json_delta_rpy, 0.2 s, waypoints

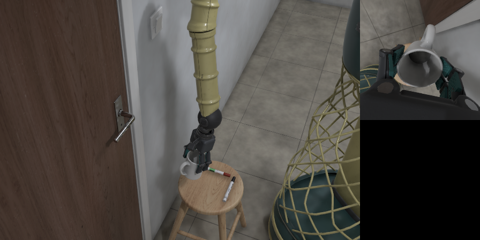R 665 -167 696, 19 -4 -98, 20 -98 8, 76. Camera 1135 839 1964, -27 -67 -69, -93 37 0

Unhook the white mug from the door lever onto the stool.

{"arm": {"position": {"x": -26.1, "y": -22.3, "z": -32.3}, "rotation": {"roll": 1.0, "pitch": 6.7, "yaw": 5.1}, "grip": 0.53}}
